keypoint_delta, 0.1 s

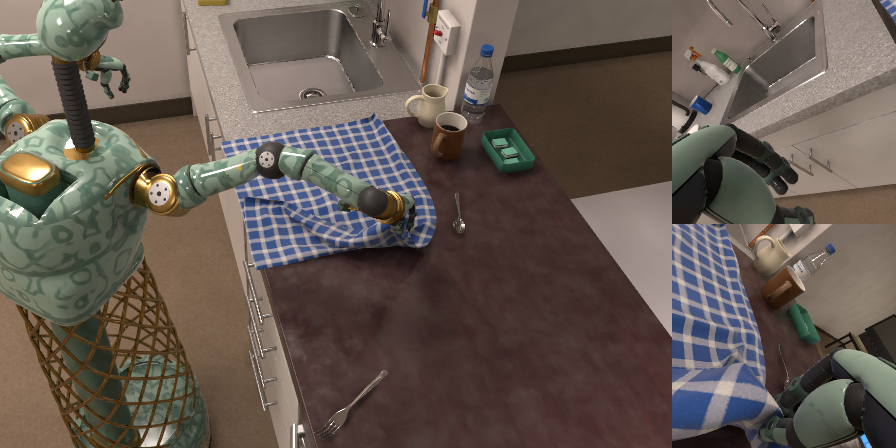R 199 1083 1046, 19 98 4, 58 -15 80, 0, tips 13 30 105, 18 42 105, 2 42 107. L -481 1070 1459, 0 100 0, -62 0 -78, 22, tips 13 -22 105, 18 -57 106, 4 -57 106. Camera 1173, 4 72 69, 100 -5 0

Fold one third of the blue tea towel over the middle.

R501501499500501500500501500t505541475i497475485m503483489 L501500499497500497503500504t500500500m500501499
